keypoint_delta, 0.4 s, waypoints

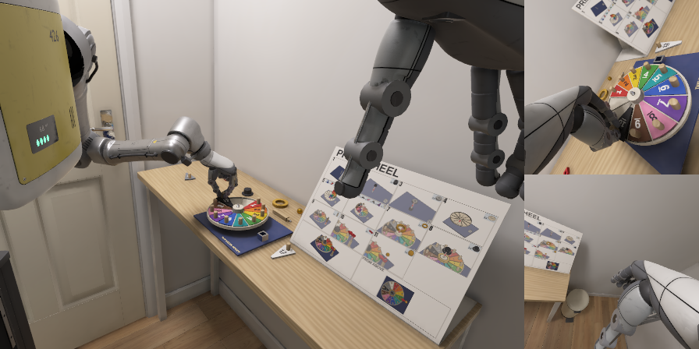R 123 80 214, 0 100 0, 99 0 16, 104, tips 9 -10 133, 25 112 135, 7 113 135, -11 113 131. L -104 448 930, -2 98 18, -99 1 -17, 2, tips 17 -40 133, 26 -59 135, 7 -59 135, -11 -47 60. Base. Camera 519, 2 38 93, 100 -5 0

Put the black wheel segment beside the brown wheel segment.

R500500500 L495505506521503480512501479t498492497i499505498m500502498r500500500 B500500500
